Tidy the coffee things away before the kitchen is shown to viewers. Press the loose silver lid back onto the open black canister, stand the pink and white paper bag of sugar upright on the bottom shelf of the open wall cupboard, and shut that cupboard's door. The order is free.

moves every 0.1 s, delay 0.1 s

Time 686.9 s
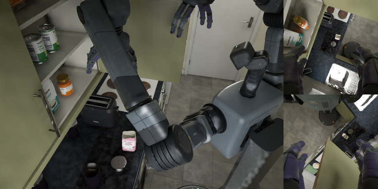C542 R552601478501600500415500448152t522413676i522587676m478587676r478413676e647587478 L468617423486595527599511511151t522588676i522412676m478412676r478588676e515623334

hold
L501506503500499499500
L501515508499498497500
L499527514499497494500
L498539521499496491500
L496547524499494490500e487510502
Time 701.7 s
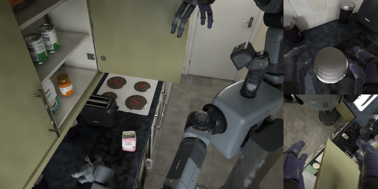C542 R553601478501600500415500448152t522413676i522587676m478587676r478413676e647587478 L419784410448569551570501571140t522580676i522421676m478442681r478558681e518681316

Lm500494500r500505500
Lt500499500m500491499r500509499
Lt500498500m500484496r500513497
Lm500484495r500515495
Lr500512496
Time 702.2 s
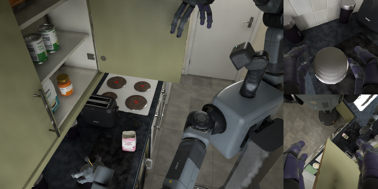C542 R552601478501600500415500448152t522413676i522587676m478587676r478413676e646587478 L419784410448569551570501571140t522580676i522421676m478430680r478569680e518681316

Lr500508497
Lm500497499
hold
L501498500
L500491500
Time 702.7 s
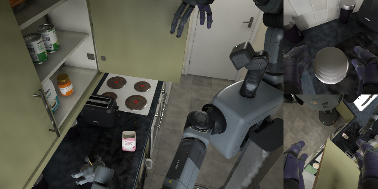C542 R552601478501600500415500448152t522413676i522587676m478587676r478413676e646587478 L419784410448569550570501571140t522580676i522421676m478421676r478579676e518681316

L500481500
L505471500500500504500
L513467499500500508500
L523474501501502512500
L529483503502503514500e526495489
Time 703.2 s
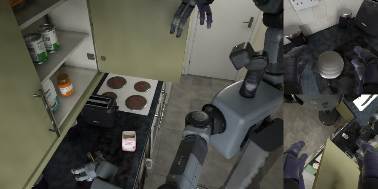C542 R552601479501600500415501448152t522413676i522587676m478587676r478413676e646587478 L424770409441563551571509570140t522580676i522421676m478421676r478579676e523668313

Re501499501 L526491506503504510500e512490496
L519497509503504504500e495481503
L514500511503505501500e489482506
L513500512503505501500
L514499510502505501500
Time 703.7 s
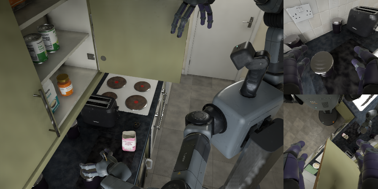C542 R552601478501600500415500448152t522413676i522587676m478587676r478413676e647587479 L434767414439554559575513565140t522580676i522421676m478421676r478579676e524661314

L519500512503506500500
L530502520505510499500
L538505526506513498500
L539509529507515497500
L537512531507516496500
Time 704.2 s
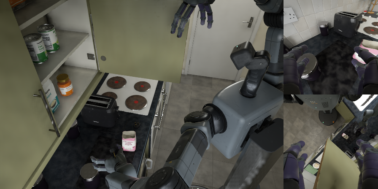C542 R553601478500600500415500448152t522413676i522587676m478587676r478413676e647587479 L452769425454548574586505550140t522580676i522421676m478421676r478579676e513652321

L535515531506517496500
L532515531505517497500
L529515530505517498500
L526514528504517499500
L521514525501516501500
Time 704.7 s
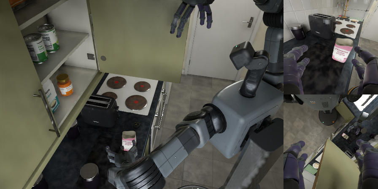C542 R552601478501600500415500448152t522413676i522587676m478587676r478413676e647587479 L470777442482542589598497521140t522580676i522421676m478421676r478579676e496657332

L516512520500514502500
L509509513499511502500
L504505507499507502500
hold
hold
